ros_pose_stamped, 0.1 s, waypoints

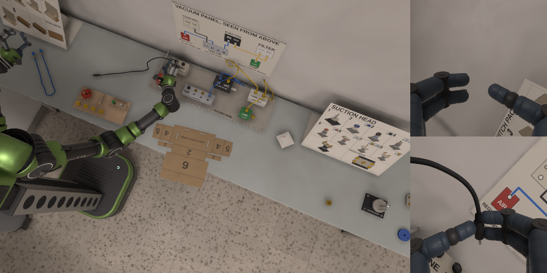R 752 -389 158, 95 20 22, -3 -66 75, 6, tips 0 -12 127, 12 11 130, -12 12 130. L 534 248 324, 84 -16 51, 46 -29 -84, 23, tips 0 20 130, 12 -20 131, -12 -19 131. Base. Camera 170 -807 1438, 21 8 -97, 38 -92 0
right_pose: {position: {x: 0.7515, y: -0.3891, z: 0.1578}, orientation: {x: 0.534, y: 0.323, z: 0.737, w: 0.257}}
right_gripper: {position: 0.0060}
right_thumb: {thumb_x: 0.0000, thumb_y: -0.0115, thumb_z: 0.1272}
right_index: {index_x: 0.0115, index_y: 0.0111, index_z: 0.1296}
right_middle: {middle_x: -0.0115, middle_y: 0.0120, middle_z: 0.1297}
left_pose: {position: {x: 0.5339, y: 0.2482, z: 0.3237}, orientation: {x: -0.352, y: 0.346, z: -0.722, w: 0.484}}
left_gripper: {position: 0.0226}
left_thumb: {thumb_x: 0.0000, thumb_y: 0.0204, thumb_z: 0.1299}
left_index: {index_x: 0.0115, index_y: -0.0195, index_z: 0.1310}
left_middle: {middle_x: -0.0115, middle_y: -0.0191, middle_z: 0.1306}
base: {forward: 0.0000, left: 0.0000, turn_left: 0.000}

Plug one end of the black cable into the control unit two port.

right_pose: {position: {x: 0.7667, y: -0.4207, z: 0.1345}, orientation: {x: 0.632, y: 0.184, z: 0.730, w: 0.184}}
right_gripper: {position: 0.0000}
right_thumb: {thumb_x: 0.0000, thumb_y: -0.0053, thumb_z: 0.1231}
right_index: {index_x: 0.0115, index_y: 0.0052, index_z: 0.1267}
right_middle: {middle_x: -0.0115, middle_y: 0.0061, middle_z: 0.1266}
left_pose: {position: {x: 0.5339, y: 0.2492, z: 0.3234}, orientation: {x: -0.358, y: 0.341, z: -0.723, w: 0.483}}
left_gripper: {position: 0.0237}
left_thumb: {thumb_x: 0.0000, thumb_y: 0.0211, thumb_z: 0.1301}
left_index: {index_x: 0.0115, index_y: -0.0199, index_z: 0.1311}
left_middle: {middle_x: -0.0115, middle_y: -0.0195, middle_z: 0.1304}
base: {forward: 0.0000, left: 0.0004, turn_left: 0.000}
